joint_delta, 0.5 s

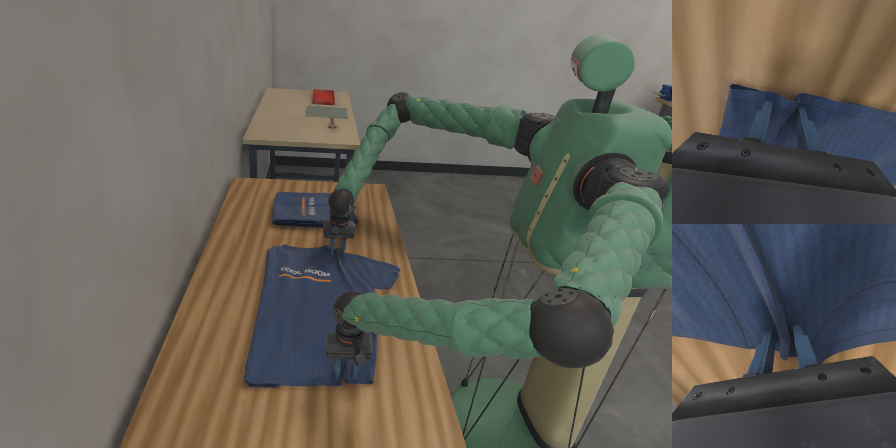R joints 89 49 -120 106 -100 61 -29, 705 -267 14, 0 0 -100, 100 -1 0, 27. L joints 88 53 -118 105 80 -62 -37, 713 323 14, 0 0 -100, 100 -1 0, 32. Torso joints 749. Base. Camera 835 1176 910, -7 -88 -47, -100 5 6

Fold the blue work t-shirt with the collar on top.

R497495503487503498493480 L497494503488499500499477
